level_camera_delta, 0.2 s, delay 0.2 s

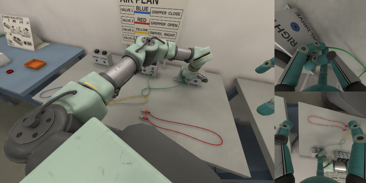R 300 151 123, 0 100 0, -80 0 60, 142, tips 0 -82 147, 71 41 147, -71 41 147. L 324 474 506, 11 94 31, -31 33 -89, 20, tips 0 -28 101, 6 10 141, -10 10 143. Base. Head 36 49. Camera 537, 0 76 65, 100 0 0

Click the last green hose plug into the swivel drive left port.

R501501502500500500500 L496502494502500499490t500500500i491485501m515492495 B500500500
